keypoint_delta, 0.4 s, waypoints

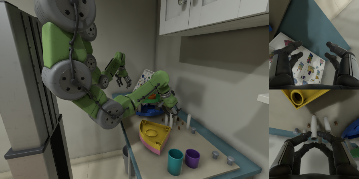R 222 358 692, 41 87 29, -58 0 82, 10, tips 18 -12 146, 18 14 146, -18 5 142, -18 -4 143. L -91 310 1130, 11 98 17, -84 0 55, 66, tips 18 41 147, 18 -41 147, -18 -41 147, -18 41 147. Base. Camera 478, 0 29 96, 100 0 0

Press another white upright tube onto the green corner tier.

R429406565488499521496499502t500526486i500462476m500471482r500529481 L500500500t500500500i500500500m500500500r500500500 B500500500
